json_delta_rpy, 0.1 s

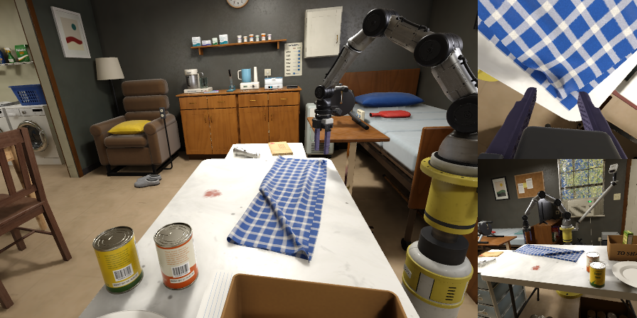R 296 -370 70, 0 1 -100, 48 -88 -1, 50. Camera 476 694 419, 16 -93 -34, -99 -14 -6

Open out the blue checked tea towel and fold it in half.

{"arm": {"position": {"x": -1.3, "y": -6.2, "z": -0.9}, "rotation": {"roll": 0.0, "pitch": -0.1, "yaw": 0.7}}}
